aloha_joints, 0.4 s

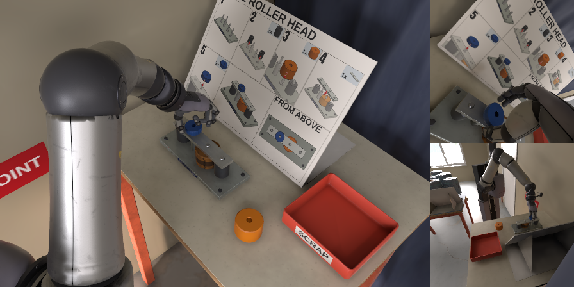R joints 150 -7 11 101 -53 -40 100, 541 -132 89, 1 0 -100, 69 -73 0, 47, tips 13 10 104, 20 69 105, 5 69 105, -8 34 56. Torso joints 665. Base. Camera -60 -356 747, 64 19 -75, 28 -96 0
[2.609, -0.122, 0.186, 1.769, -0.933, -0.692, 1.740, 0.58, 0.013, 0.010, 0.104, 0.020, 0.069, 0.105, 0.005, 0.069, 0.105, -0.008, 0.034, 0.056, 0.665, 0.000, 0.000, 0.000]

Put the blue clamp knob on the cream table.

[2.313, -0.228, 0.120, 1.220, -0.491, -1.436, 2.253, 0.58, 0.012, 0.010, 0.104, 0.020, 0.069, 0.105, 0.005, 0.069, 0.105, -0.008, 0.034, 0.056, 0.664, 0.000, 0.000, 0.000]
